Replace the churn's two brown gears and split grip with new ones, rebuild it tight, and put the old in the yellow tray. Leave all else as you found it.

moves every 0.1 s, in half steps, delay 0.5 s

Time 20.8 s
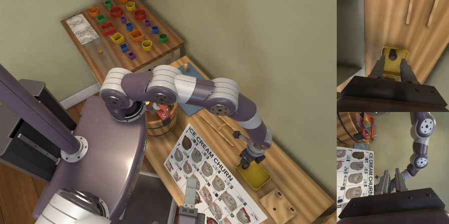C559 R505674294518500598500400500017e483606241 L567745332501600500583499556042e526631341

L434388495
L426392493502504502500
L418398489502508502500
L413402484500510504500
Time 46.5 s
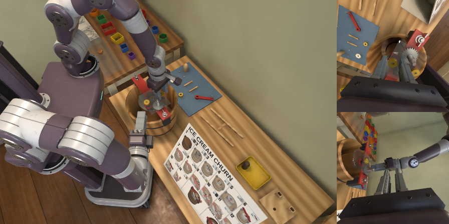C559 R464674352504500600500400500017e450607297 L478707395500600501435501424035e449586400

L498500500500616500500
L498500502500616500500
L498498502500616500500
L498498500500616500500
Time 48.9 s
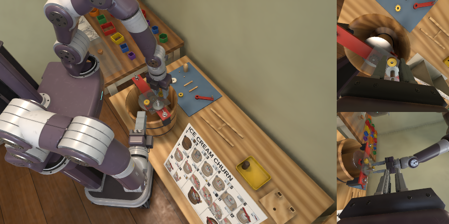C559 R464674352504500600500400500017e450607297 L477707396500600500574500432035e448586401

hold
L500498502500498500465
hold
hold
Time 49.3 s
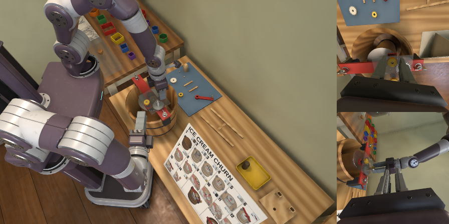C559 R464674352504500600500400500017e450607297 L477707396500600500530500405035e448586401

hold
L500500498498492500500
L500500498498452500500
L500498498500408500500
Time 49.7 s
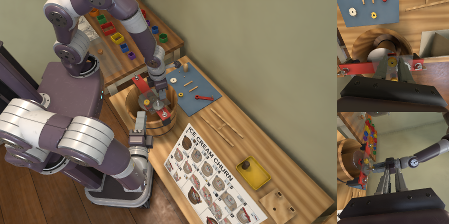C559 R464674353504500600500400500017e450607297 L477707396500600500531500405024e448586401

L500498498500386498500
L500498498500382498500
L498498498500382500500
L500498498500382500500
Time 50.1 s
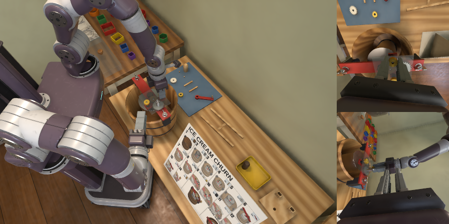C559 R464674353504500600500400500017e450607297 L477707396500600500544500410024e448586401

L500498498500382500500
L500498498500382498500
L500498498498382498500
L500498498498382498500
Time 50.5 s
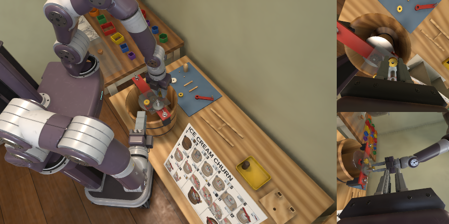C559 R464674353504500600500400500017e450607297 L477707396500600500597500475024e448586401

L502498498500382500500
L502498498500382500500
L502498498500380498500
L502498498500382498500
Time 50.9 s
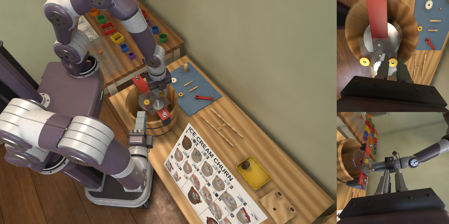C559 R464674352504500600500400500017e450607297 L477707396500600501581500558024e448586401

L502498498500382498500
L502498498500380498500
L502500498500382498500
L502500500500382498500
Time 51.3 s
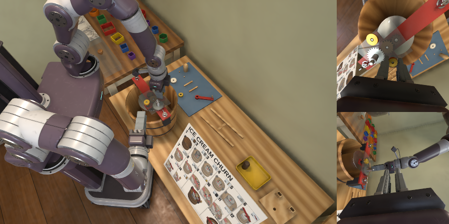C559 R464674352504500600500400500017e450607297 L477707396499600500506500600024e448586401

L502498500500382498500
L502498500500382498500
L502500500500382498500
L500500500500380498500
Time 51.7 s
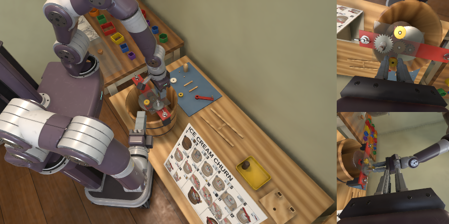C559 R464674352504500600500400500017e450607297 L477707396499600500428499569024e448586401

L500500500500382498500
L500500500500390498500
L500500500500430498500
L500500500500474498500
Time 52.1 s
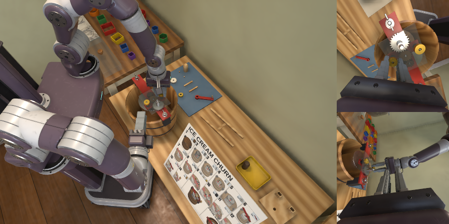C559 R464674352504500600500400500017e450607297 L477707396499600500401499488024e448586401

hold
hold
L500500500500500498515
L500500500500500498511
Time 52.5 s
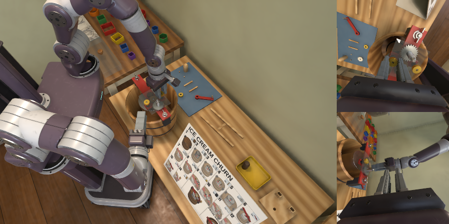C559 R464674352504500600500400500017e450607297 L477707396499600500434499425024e448586401

hold
hold
L496498499500526500500
L496498499500572500500
L498498502500604500500
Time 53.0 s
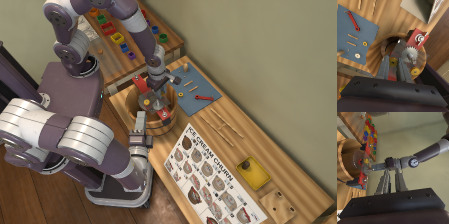C559 R464674352504500600500400500017e450607297 L478707396500600500435500424037e448586401

L500498502500614500500
L500498500500618500500
L498500500500616500500
L498500500500618500500
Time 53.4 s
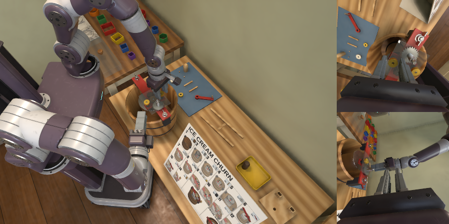C559 R464674352504500600500400500017e450607297 L478707395500600500424500435035e448586401

L498498502500616500500
L498498502500616500500
L498498502500618500500
L498498500500616500500
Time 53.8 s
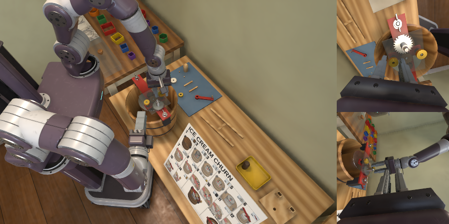C559 R464674352504500600500400500017e450607297 L478707395500600500401500515035e448586401

L498498500500616500500
L498498500500618500500
L498498500500616500500
L498498502500618500500
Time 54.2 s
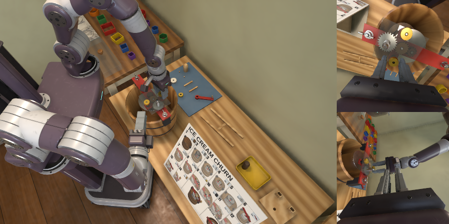C559 R464674352504500600500400500017e450607297 L478707395500600500448500586035e448586401

L498498502500616500500
L498500502500618500500
L498500500500616498500
L498500500500616498500
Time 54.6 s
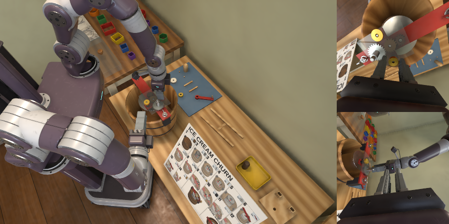C559 R464674352504500600500400500017e450607297 L477707395500600500533500595035e448586401

L498498500500618500500
L498498502500616500500
L498498502500616500500
L498498500500616500500
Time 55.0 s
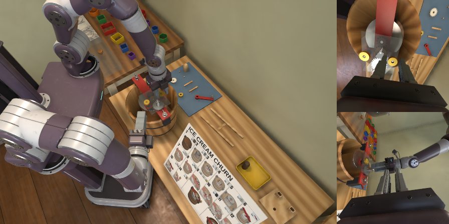C559 R464674352504500600500400500017e450607297 L477707396500600500594500535035e448586401

L500498500500616498500
L500500502500590498500
L498500502500544500500
hold
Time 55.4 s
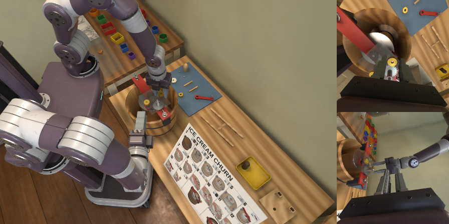C559 R464674352504500600500400500017e450607297 L477707396500600500587500450035e448586401

hold
hold
L498498500500498500465
hold
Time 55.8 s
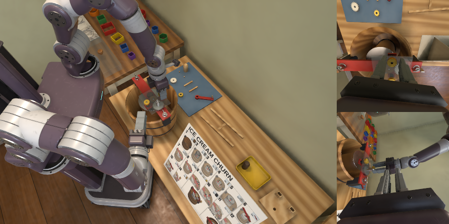C559 R464674352504500600500400500017e450607297 L478707396500600500532500405035e448586401

hold
hold
L500498498500474498500
L500498498500428498500
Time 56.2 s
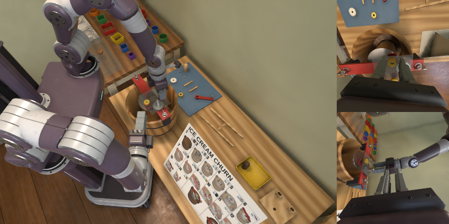C559 R464674352504500600500400500017e450607297 L478707396500600500531500405033e448586401

L500498498500396500500
L500498498498384500500
L500498498500382498500
L500498498500382498500
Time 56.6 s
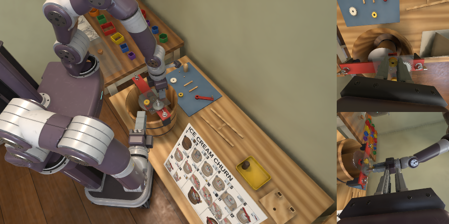C559 R464674353504500600500400500017e450607297 L477707396500600500538500407025e448586401

L500498498498382498500
L500498498498380500500
L500498498500382500500
L500498498500380498500
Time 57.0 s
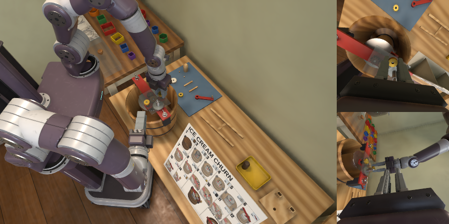C559 R464674353504500600500400500017e450607297 L477707396500600501593500464025e448586401

L500498498500380498500
L502498498498382498500
L502498498500382498500
L502498498500382498500
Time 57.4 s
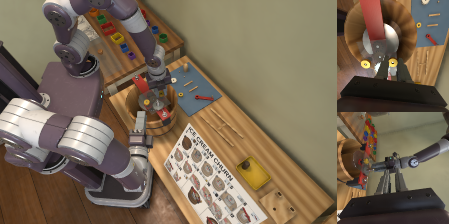C559 R464674352504500600500400500017e450607297 L477707396499600501587500549025e448586401

L500498498500382498500
L500498498500382498500e504496499
L500498498500382498500
L500498498500382498500
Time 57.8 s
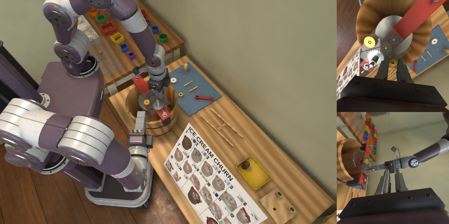C559 R464674352504500600500400500017e450607297 L477707396499600501518500598025e448586401

L500498498500382498500
L500498500500382498500
L500498500500382498500
L500498500500384498500
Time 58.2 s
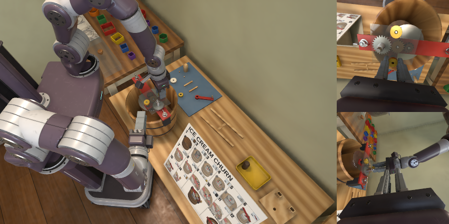C559 R464674353504500600500400500017e450606297 L477707395499600500435499576025e448586401

L500496500500384498500
L500496500500382498500
L500496500500408498500
L500496500500456498500
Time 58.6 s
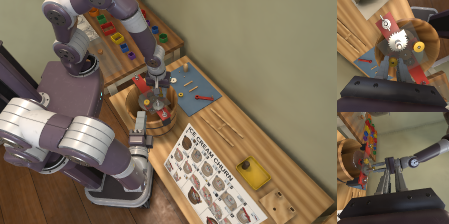C559 R464674352504500600500400500017e450607297 L477707396499600500400499499025e448586401

hold
hold
L500496500500500498514
L500496500500500498511
